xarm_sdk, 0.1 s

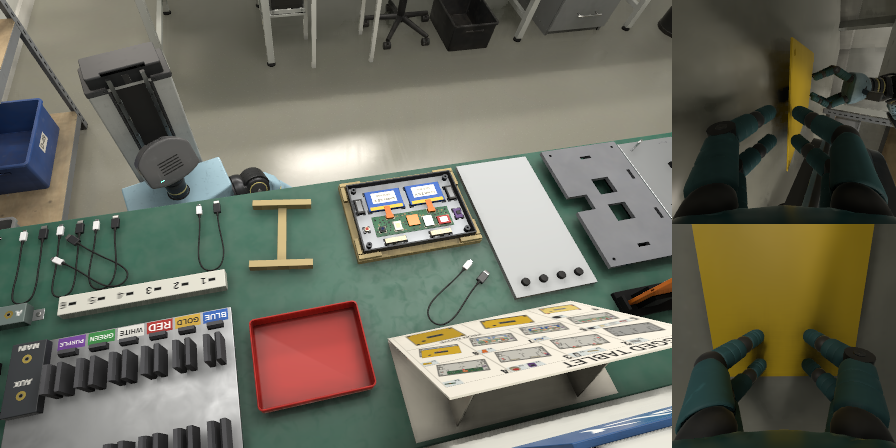R 399 -102 27, 0 34 -94, 100 0 0, 40, tips 19 -28 131, 19 28 131, -19 28 131, -19 -28 131. L 399 140 46, 1 -89 -45, 0 -45 89, 16, tips 18 16 131, 19 -16 131, -19 -16 131, -19 16 131. Base. Camera 914 65 1631, -44 27 -86, 45 89 5
right.set_servo_cartesian([399.3, -102.2, 26.9, -179.9, -20.1, 90.1])
right.set_gripper_position(303)
right.move_thumb(18.6, -28.2, 131.3)
right.move_index(18.6, 27.9, 131.2)
right.move_middle(-18.6, 28.3, 130.9)
right.move_ring(-18.6, -28.5, 131.1)
left.set_servo_cartesian([399.3, 139.5, 45.6, 117.0, 0.1, 0.4])
left.set_gripper_position(119)
left.move_thumb(18.1, 15.9, 130.9)
left.move_index(18.6, -15.9, 131.4)
left.move_middle(-18.6, -16.1, 131.1)
left.move_ring(-18.6, 15.9, 131.1)
base.move(0.0, 0.0, 0.0)

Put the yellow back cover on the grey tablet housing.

right.set_servo_cartesian([399.2, -102.2, 25.2, -180.0, -20.2, 90.1])
right.set_gripper_position(306)
right.move_thumb(18.7, -28.3, 131.3)
right.move_index(18.6, 28.5, 131.2)
right.move_middle(-18.6, 28.4, 131.0)
right.move_ring(-18.6, -27.5, 131.2)
left.set_servo_cartesian([399.6, 114.4, 42.1, 117.0, 0.1, 0.5])
left.set_gripper_position(122)
left.move_thumb(18.1, 16.1, 131.0)
left.move_index(18.6, -16.3, 131.5)
left.move_middle(-18.6, -15.7, 131.3)
left.move_ring(-18.6, 16.3, 131.5)
base.move(0.1, -0.2, 0.0)
